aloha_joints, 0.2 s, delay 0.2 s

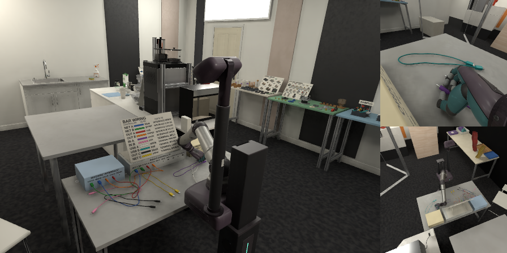R joints 22 77 8 48 127 -78 -12, 598 -350 4, 19 -43 -88, -91 -41 0, 8, tips 17 31 106, 18 64 108, 6 43 74, -10 40 66, -21 39 59. Torso joints 704. Base. Camera -656 796 901, 73 -59 -34, -62 -78 4
[0.385, 1.342, 0.139, 0.839, 2.221, -1.362, -0.202, 0.08, 0.017, 0.031, 0.106, 0.018, 0.064, 0.108, 0.006, 0.043, 0.074, -0.010, 0.040, 0.066, -0.021, 0.039, 0.059, 0.704, 0.000, 0.000, 0.000]

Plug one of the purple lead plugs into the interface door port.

[0.384, 1.360, 0.138, 0.826, 2.216, -1.355, -0.196, 0.08, 0.017, 0.031, 0.106, 0.017, 0.064, 0.108, 0.006, 0.043, 0.074, -0.010, 0.040, 0.066, -0.021, 0.040, 0.059, 0.704, 0.000, 0.000, 0.000]
